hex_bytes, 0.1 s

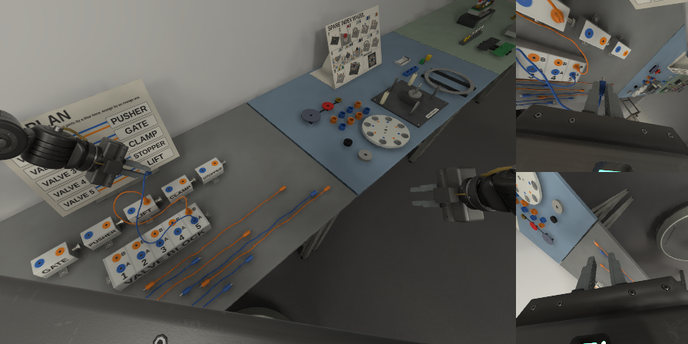R 399 505 297, -23 86 45, 6 48 -88, 22. L -319 526 388, 54 79 28, 42 -54 73, 11. Base. Camera 751, 0 81 59, 100 0 0

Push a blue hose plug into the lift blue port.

800800800800800800CC08BC72C7C183A777639FF8800800800
